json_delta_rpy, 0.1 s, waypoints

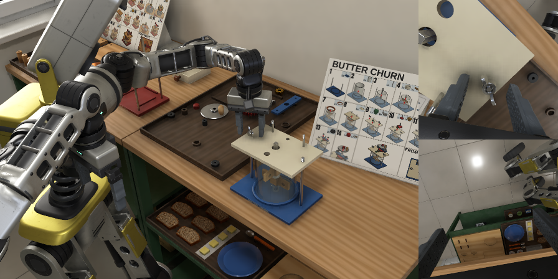R 249 -198 332, 0 0 -100, -91 41 0, 110. L 408 282 181, 0 0 -100, -100 -5 0, 49. Base. Camera 756 -806 970, -33 75 -58, 93 35 -7

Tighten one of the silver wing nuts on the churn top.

{"right": {"position": {"x": -0.2, "y": 0.1, "z": -0.6}}, "left": {"position": {"x": 0.2, "y": -0.2, "z": -0.2}, "rotation": {"roll": 0.3, "pitch": 0.1, "yaw": 13.8}}}
